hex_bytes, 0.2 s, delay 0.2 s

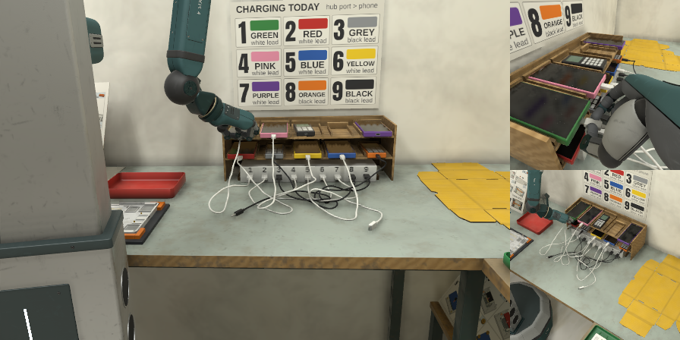R -43 236 1066, 2 77 64, 100 1 -4, 1, tips 18 34 107, 19 56 108, 7 45 63. Base. Camera 1178, -1 29 96, 100 3 0

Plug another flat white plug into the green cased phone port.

800800800800800800FFF800800800800800800800800800800800800
